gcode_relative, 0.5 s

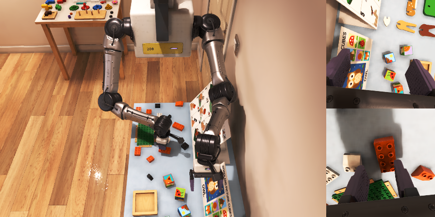R 444 -5 53, 0 0 -100, 97 -24 0, 44. L 794 162 307, 57 0 -82, 0 -100 0, 94. Base. Camera 1211 20 1285, -64 -2 -77, 0 100 -2

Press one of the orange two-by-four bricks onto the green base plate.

T1 G91 G1 X13.4 Y5.8 Z-7.3 A0.0 B0.0 C0.5 S44.2
